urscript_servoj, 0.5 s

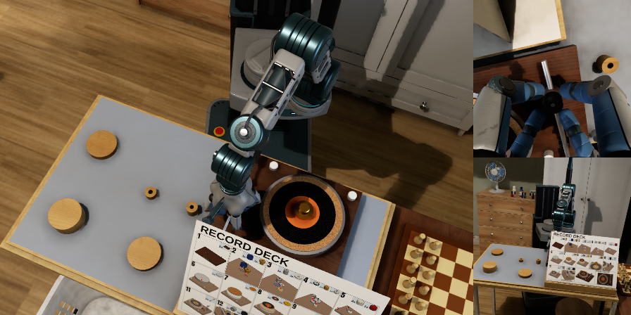R joints -43 73 19 104 1 58 136, 510 -72 889, -1 0 -100, -97 -24 1, 35, tips 0 -27 157, 27 0 157, 0 27 157, -27 0 157. Torso joints 526. Base. Camera 950 -46 2053, -45 -2 -89, -7 100 1
servoj([-0.7579, 1.2660, 0.3286, 1.8106, 0.0101, 1.0063, 2.3800])
rq_move(200)
set_thumb([0.000, -0.027, 0.157])
set_index([0.027, 0.000, 0.157])
set_middle([0.000, 0.027, 0.157])
set_ring([-0.027, 0.000, 0.157])
set_torso([0.526])
set_base([0.000, 0.000, 0.0000])

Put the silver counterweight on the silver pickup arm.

servoj([-0.7568, 1.3012, 0.2271, 1.8409, 0.0112, 1.0761, 2.3393])
rq_move(166)
set_thumb([0.000, -0.039, 0.157])
set_index([0.039, 0.000, 0.158])
set_middle([0.000, 0.038, 0.158])
set_ring([-0.039, 0.000, 0.157])
set_base([0.000, 0.000, 0.0001])
